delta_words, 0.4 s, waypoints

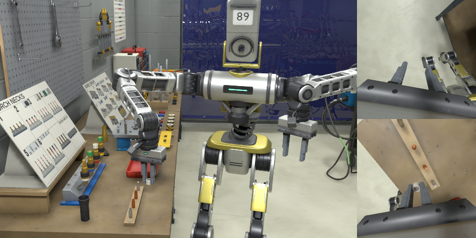R -96 546 1085, 0 100 0, -95 0 33, 18. L 380 436 1054, 0 100 0, -72 0 69, 47. Base. Camera 618, 0 29 96, 100 -1 0

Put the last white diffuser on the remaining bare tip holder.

R left 129 up 74 tipaway 0 close 8 L right 0 B500500500
